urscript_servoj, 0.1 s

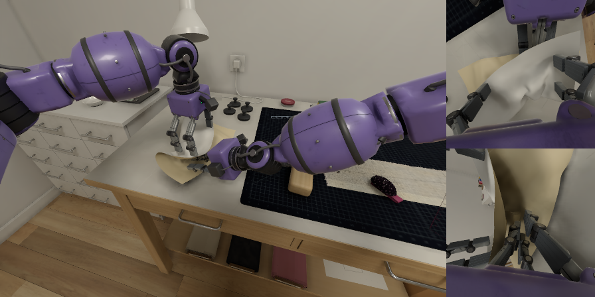R joints 130 42 -117 105 -30 -15 45, 591 217 35, 29 82 -48, -16 -46 -87, 3. L joints 100 76 -58 98 -87 90 -54, 626 219 93, 7 -8 -99, -98 18 -9, 128. Torso joints 394. Camera 197 23 430, 75 21 -63, 26 -96 0
servoj([2.2663, 0.7258, -2.0414, 1.8242, -0.5282, -0.2633, 0.7780]) # right
rq_move(249) # right
servoj([1.7519, 1.3193, -1.0194, 1.7087, -1.5135, 1.5735, -0.9510]) # left
rq_move(1) # left
set_torso([0.394])

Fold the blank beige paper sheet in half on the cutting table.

servoj([2.2562, 0.7209, -2.0468, 1.8184, -0.5271, -0.2605, 0.7727]) # right
rq_move(242) # right
rq_move(2) # left
